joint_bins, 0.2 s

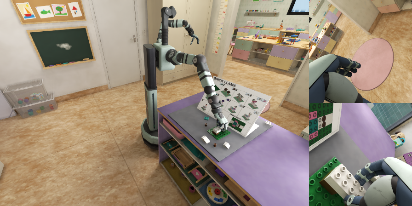R joints 138 69 -60 64 -12 -3 8, 173 -811 56, -1 0 -100, 20 -98 0, 25, tips 13 18 104, 20 56 105, 6 56 104, -9 36 47. L joints 158 38 40 102 56 -17 -32, 525 255 379, 0 0 -100, -100 0 0, 81, tips 13 10 103, 18 -89 104, 3 -89 105, -11 -90 102. Torso joints 747. Base. Camera -443 -1400 752, 22 81 -55, 96 -28 -3

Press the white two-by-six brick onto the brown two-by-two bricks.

129 127 127 130 128 129 129 36 126 107 138 129 137 132 130 137 132 128 128 128 128 128 128 128 128 128 128 255 128 128 128 128 128 128 128 128 128 128 128 128 128 128 128 128
